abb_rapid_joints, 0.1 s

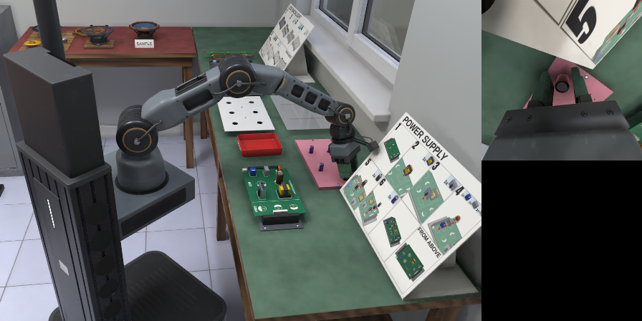R joints 39 53 64 -19 50 56, 522 -433 44, 3 -34 -94, -99 -10 0, 33. Torso joints 402. Base. Camera -571 -924 790, 64 55 -53, 67 -74 5
MoveAbsJ [39.0,53.2,64.3,-18.6,49.8,55.6], vmax, fine, tool0;
g_MoveTo 33.2;
Set_torso [401.7];
Set_base [0.0,0.0,0.0];

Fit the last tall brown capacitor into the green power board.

g_MoveTo 0.2;
Set_base [0.1,0.0,0.0];
